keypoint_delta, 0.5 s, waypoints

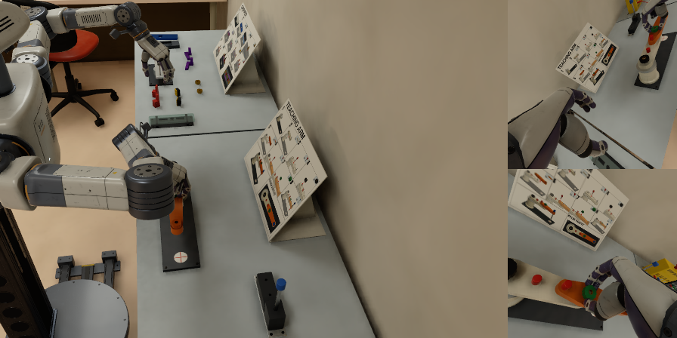R -182 949 981, 0 100 1, 100 0 -4, 19, tips 12 29 124, 24 62 125, 6 63 125, -10 43 56, -22 42 51. L -293 814 1418, 0 100 0, -91 0 40, 65, tips 15 -7 125, 24 -87 126, 7 -87 126, -10 -41 66, -22 -39 60. Base. Camera 1119, 4 65 76, 100 -6 0

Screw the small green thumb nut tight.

R500499501516500498485500496t511524492i497487496m499489495r500499501l501499501 L500499500505501498496501502t500500500i500500500m500499500r500500500l500500500 B500500500
